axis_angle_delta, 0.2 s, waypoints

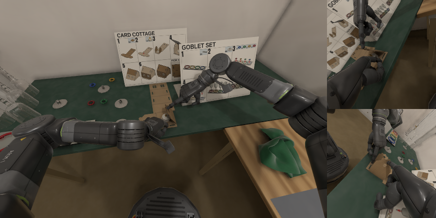R 531 -86 60, 0 0 -100, -22 98 0, 61, tips 16 18 107, 26 142 98, 6 44 75, -10 40 66, -21 39 59. L 393 44 10, 1 -1 -100, -93 38 -2, 0, tips 33 -78 94, 29 -110 122, 5 -40 64, -9 -37 59, -22 -38 55. Base. Head 3 40. Camera 163 4 474, 64 4 -77, 5 -100 -1

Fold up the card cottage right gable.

right position: -0.3 1.1 -0.6; rotation: 0.91 -0.41 -0.06 0.1; gripper: 5.8; thumb: 0.0 -0.1 -0.1; index: -0.2 -0.6 0.7; middle: 0.0 0.0 0.0; ring: 0.0 0.0 -0.1; little: 0.0 0.0 0.0
left position: -0.1 0.1 -0.3; rotation: 0.58 0.81 -0.07 0.9; thumb: 0.0 0.0 0.0; index: 0.0 0.3 0.1; middle: 0.0 0.0 0.0; ring: 0.0 0.0 0.0; little: 0.0 0.0 0.0
base: 0.0 0.0 0.0
